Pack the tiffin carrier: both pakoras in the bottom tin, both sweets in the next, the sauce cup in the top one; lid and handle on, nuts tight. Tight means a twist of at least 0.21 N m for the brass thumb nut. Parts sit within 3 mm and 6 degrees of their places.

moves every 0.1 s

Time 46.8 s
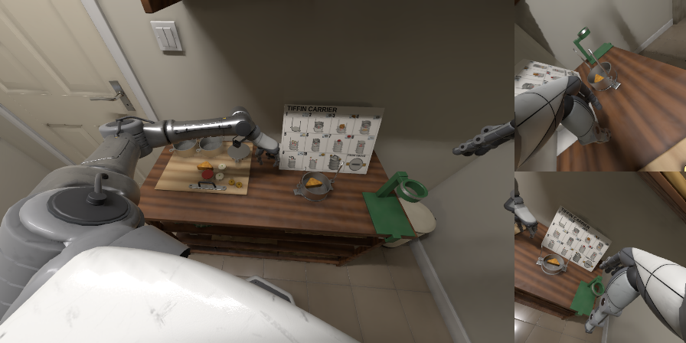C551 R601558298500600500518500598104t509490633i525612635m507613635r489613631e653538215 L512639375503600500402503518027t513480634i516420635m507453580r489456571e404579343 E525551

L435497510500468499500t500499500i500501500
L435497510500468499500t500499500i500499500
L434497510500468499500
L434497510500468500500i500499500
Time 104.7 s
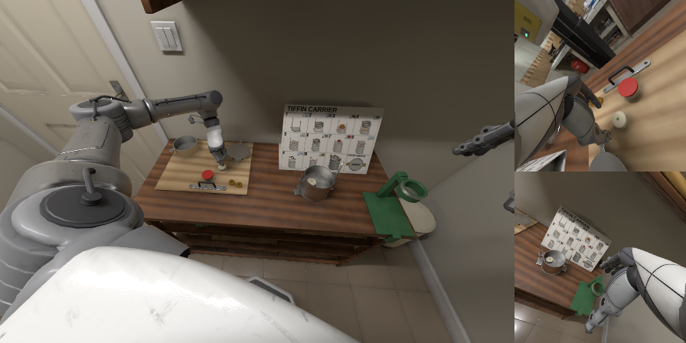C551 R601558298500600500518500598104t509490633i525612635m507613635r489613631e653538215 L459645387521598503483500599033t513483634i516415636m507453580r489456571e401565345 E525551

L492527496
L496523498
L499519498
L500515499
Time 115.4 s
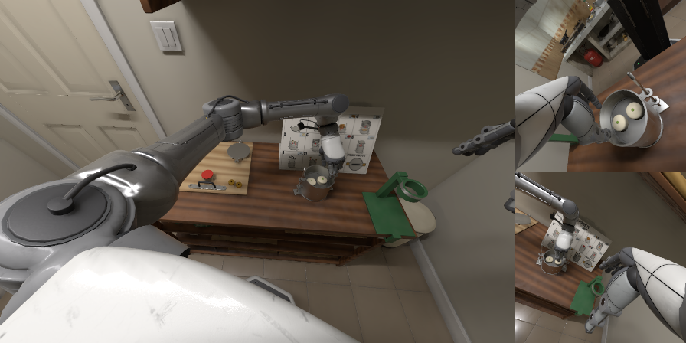C551 R601558298500600500518500598104t509490633i525612635m507613635r489613631e653538215 L568631358520598503484500599029t514480634i516418636m506453580r489457571e476571354 E525551

L499529499
L498526499
L498520499
L498514499
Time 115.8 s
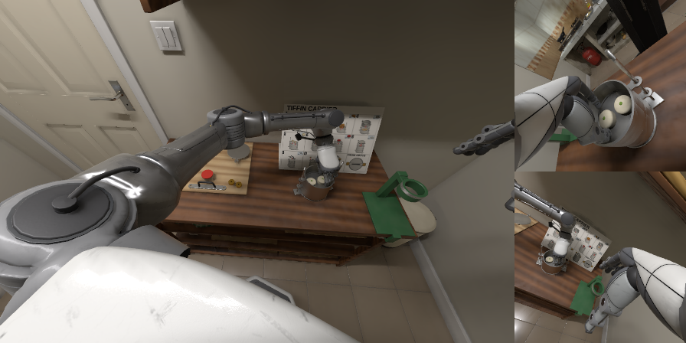C551 R601558298500600500518500598104t509490633i525612635m507613635r489613631e653538215 L568642358520598503484500599029t514480634i516418636m506453580r489457571e478576352 E525551

L499507499
hold
hold
hold
L498499500
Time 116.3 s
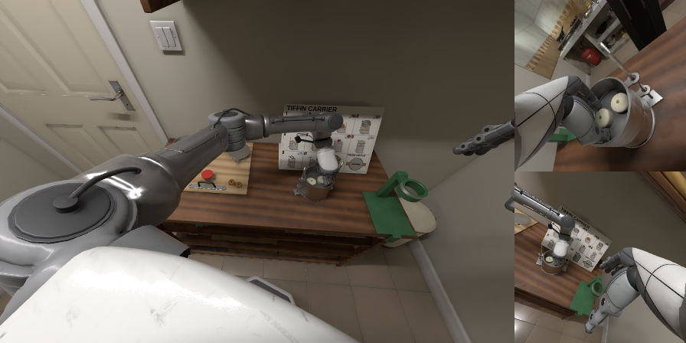C551 R601558298500600500518500598104t509490633i525612635m507613635r489613631e653538215 L568644358520598503484500599029t514480634i516418636m506453580r489457571e478578352 E525551

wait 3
Lt501496500i500504500
Lt501495500i500506500
Lt501495500
Lt501496500i500506500
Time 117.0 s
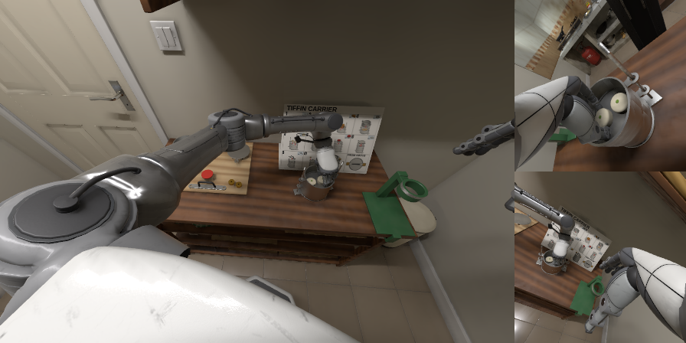C551 R601558298500600500518500598104t509490633i525612635m507613635r489613631e653538215 L568644358520598503484500599022t514476634i516422636m506453580r489457571e478578352 E525551

Lt501496500i500506500
Lt500500499i500502500
Lt500495499i500506498m500500499r500500499
Lt501491498i501510497m500500496r500500497
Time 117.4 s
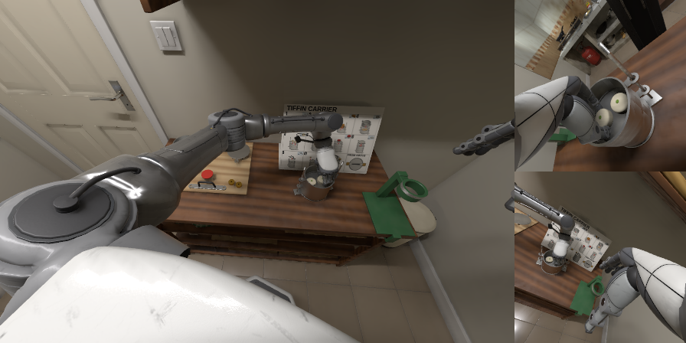C551 R601558298500600500518500598104t509490633i525612635m507613635r489613631e653538215 L568644358520598503484500599020t514475634i516425635m506453580r489457571e478578352 E525551

Lt501488498i501511497
Lt501488498m500500497r500500497
Lt501488498m500500497r500500497
Lt500488498m500500497r500500497
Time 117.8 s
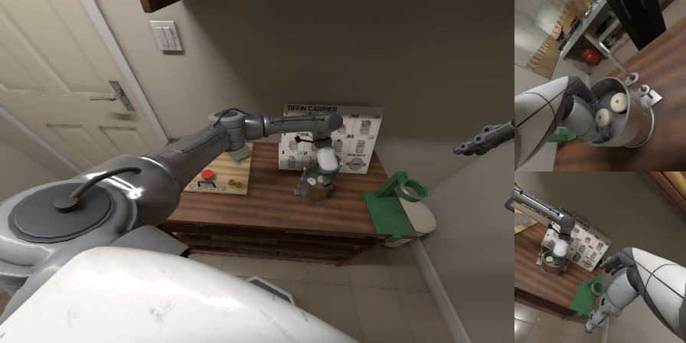C551 R601558298500600500518500598104t509490633i525612635m507613635r489613631e653538215 L568644358520598503484500599019t514474634i516426635m507453575r489456566e478578352 E525551

L499498499t500489498m500500497r500500497
L499497499t500489498m500500497r500499497
L499497499t500489498m500500497r500499497
L499497499t500489498m500500497r500499497
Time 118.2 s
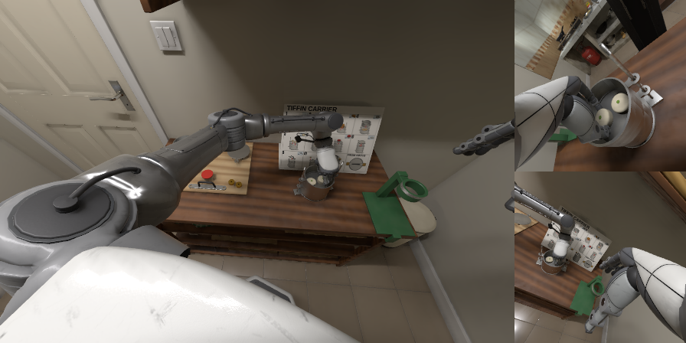C551 R601558298500600500518500598104t509490633i525612635m507613635r489613631e653538215 L568644358520598503484500599019t514474634i516425635m507453571r489456563e478577352 E525551

L500498499t500489498m500500497r500499498
L500499498t500489498m500499497
L500500498t500489498r500498499
L499501499t500489497
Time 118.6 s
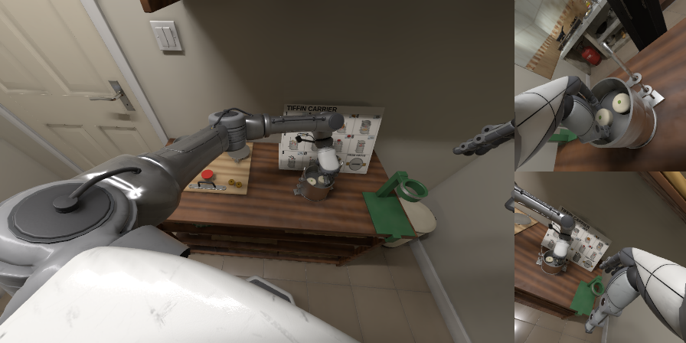C551 R601558298500600500518500598104t509490633i525612635m507613635r489613631e653538215 L569644358520598503484500599020t514474634i516425635m507452568r489454561e478577352 E525551

Lt500489497
Lt500489497
Lt500489498
Lt500489498
Lt500489498
Lt500489498
Lt500489498
Lt500489498
Lt500489498
Lt500494499i501505499
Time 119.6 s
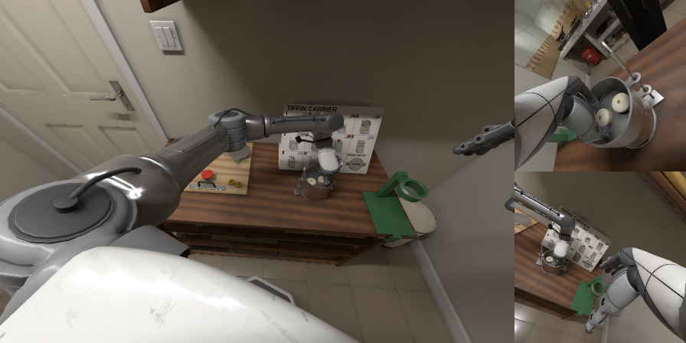C551 R601558298500600500518500598104t509490633i525612635m507613635r489613631e653538215 L569644358520598503484500599020t514474634i516425635m507452568r489453560e478578352 E525551

Lt500500499i500501500
Lt500501500i500499500
hold
Lt500501500i500499500
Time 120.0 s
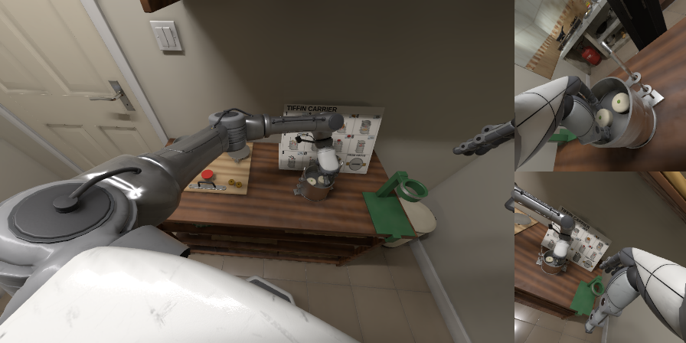C551 R601558298500600500518500598104t509490633i525612635m507613635r489613631e653538215 L569644358520598503484500599023t514476634i516424635m507452568r489453560e478578352 E525551

Li500499500
Lt499503500i500496500
Li500497500
Li500497500m500501505r500502505
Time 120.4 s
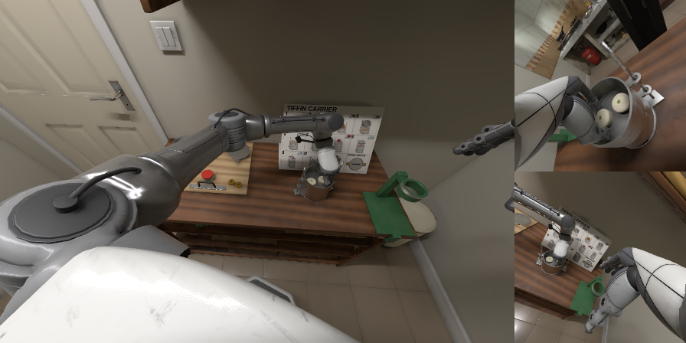C551 R601558298500600500518500598104t509490633i525612635m507613635r489613631e653538215 L569644358520598503484500599026t514478634i516421635m507452568r489453560e478578352 E525551

Lm500501506
Li500499500m500500506r500501506
Lm500500507r500501506
Lm500500506r500501505
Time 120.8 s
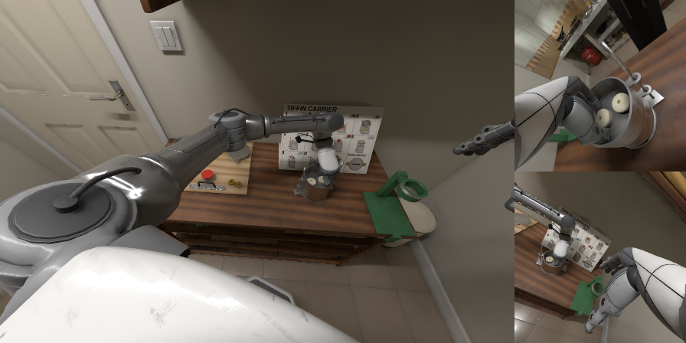C551 R601558298500600500518500598104t509490633i525612635m507613635r489613631e653538215 L569644358520598503484500599027t514479634i516419635m507453577r489456569e478578352 E525551

Lr500501504
L498494499m500500502
L498485499
L499472499
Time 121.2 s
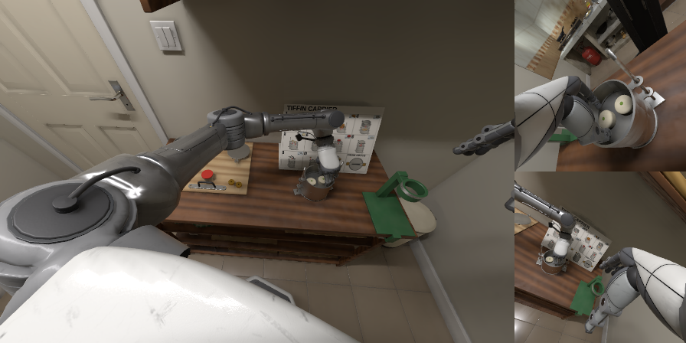C551 R601558298500600500518500598104t509490633i525612635m507613635r489613631e653538215 L569640358521598504484500599027t514479634i516419635m507453580r489456571e477576352 E525551

L499460499e499478507
L498453499
L498451500
L499457500
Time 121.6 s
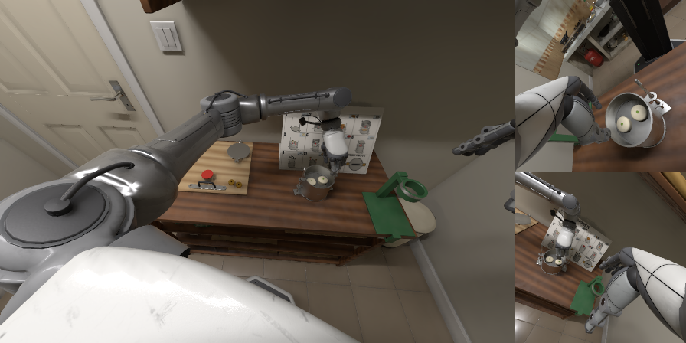C551 R601558298500600500518500598104t509490633i525612635m507613635r489613631e653538215 L569621358521598504483500599027t514479634i516419635m507453580r489456571e475567356 E525551

L499467499
L499480499
hold
L499498500
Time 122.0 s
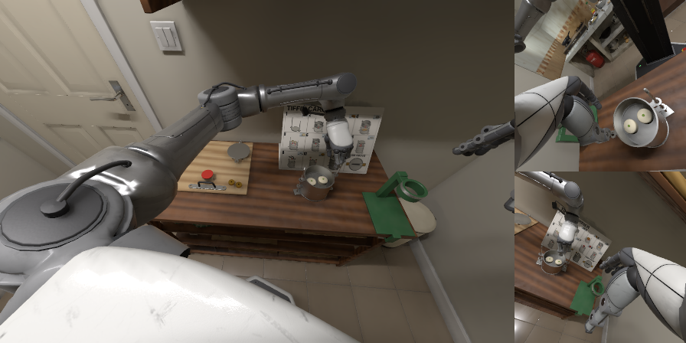C551 R601558298500600500518500598104t509490633i525612635m507613635r489613631e653538215 L569614358520598503484500599027t514479634i516419635m507453580r489456571e475563357 E525551

hold
hold
hold
L490499502t500497500i500503500e494497502
L479499506501498501500t501495500i500505500
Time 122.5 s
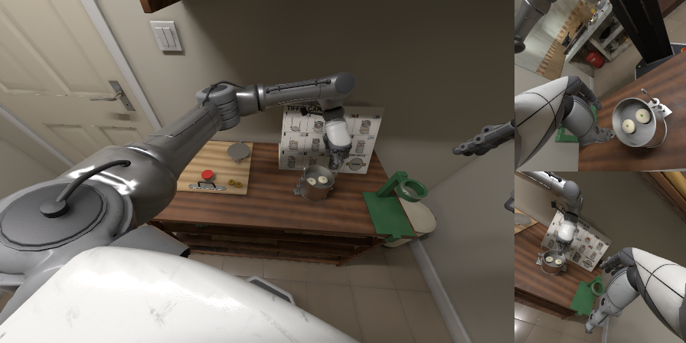C551 R601558298500600500518500598104t509490633i525612635m507613635r489613631e652538215 L566614359520598504483500599026t514478634i516420635m507453580r489456571e474562357 E525551

L465499511501496502500
L454501514501495502500t501496500i500505500
L445503517502495502500t501497500i500505500
L441504519502495503500t501497500e450496503
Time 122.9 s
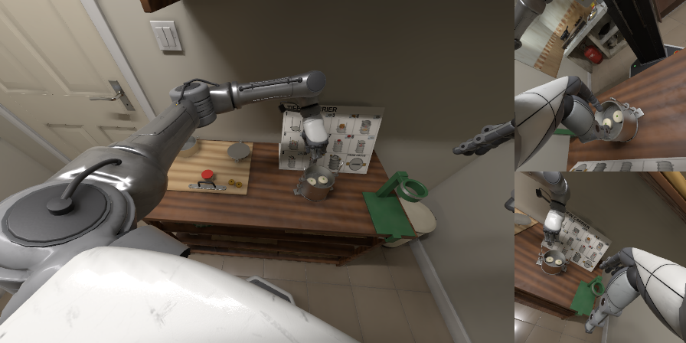C551 R601558298500600500518500598104t509490633i525612635m507613635r489613631e653538215 L547615365517598508476496597018t515473634i516426635m507453580r489456571e456562360 E525551

L440506520502494503500e452495501
L440507520501494503500t500490498i501510498m500500498r500500498e452498497
L440508519501494504500t500499500i500501500m500500501r500501500e453498494
L440508520501494504500t500496499i500505499m500501500r500500499e458497493
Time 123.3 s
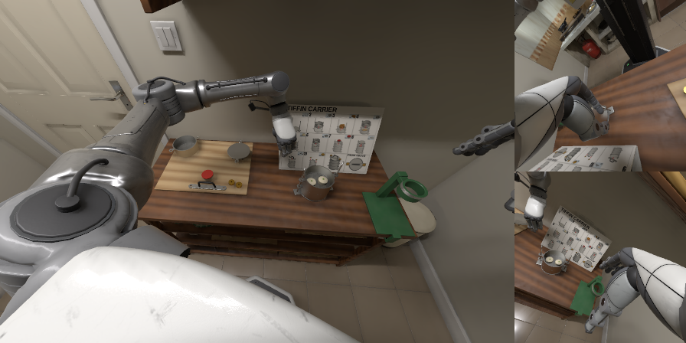C551 R601558298500600500518500598104t509490633i525612635m507613635r489613631e653538215 L525618373513599511469493595008t516467633i517432634m507453579r489456570e434560359 E525551

L440509520501494504500t499504501i499495501m500500502r500500501e459495491
L440508520502494504500
L440508519502493504500
L440507519501493503500i500499500
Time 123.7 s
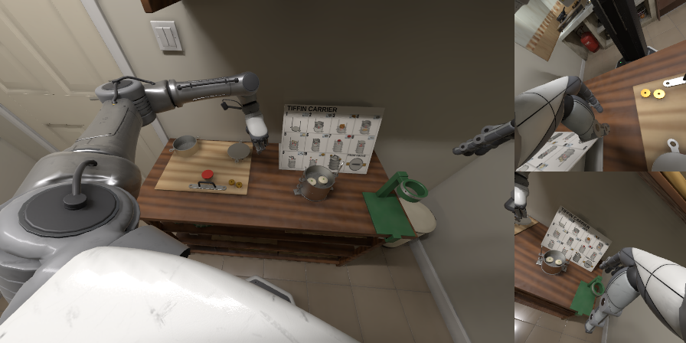C551 R601558298500600500518500598104t509490633i525612635m507613635r489613631e653538215 L496622383506599515459489591014t515471634i516428635m507453581r489456571e416558354 E525551

L441508520501494503500e469493487
L441508520502494504500
L441508520502494504500
L441507519501494504500
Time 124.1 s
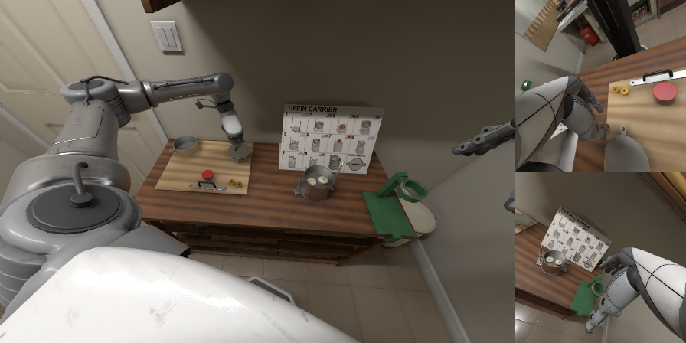C551 R601558298500600500518500598104t509490633i525612635m507613635r489613631e653538215 L471626392500599517452485586014t515471634i517428635m507453581r489456571e403555348 E525551

L441507519501493504500
L441508520501493504500e485495491
L441508520502494504500e488495492
L441507520502494504500e491498494
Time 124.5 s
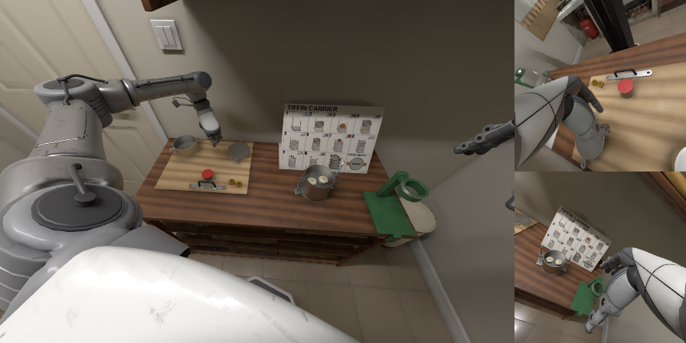C551 R601558298500600500518500598104t509490633i525612635m507613635r489613631e653539215 L446630400494598518445481581015t515471634i517428635m507453581r489456571e395553343 E525551

L442507519501493504500e494499495
L442508518501493504500
L446507518501494504500
L453506516501495504500
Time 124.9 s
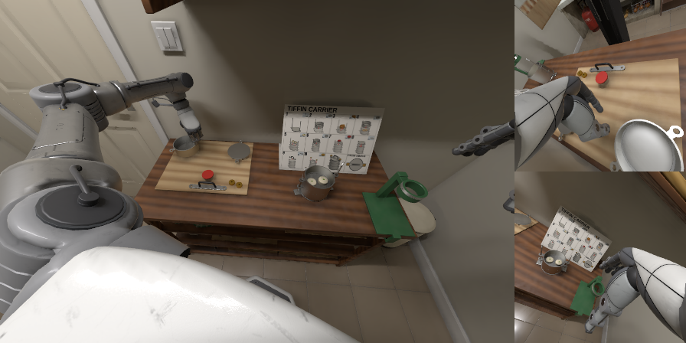C551 R601558298500600500518500598104t509490633i525612635m507613635r489613631e654538215 L422633408488598518438478575015t515471634i517428635m507453581r489456571e393554341 E525551

L465504511501496504500
L478502507
L490501502
hold
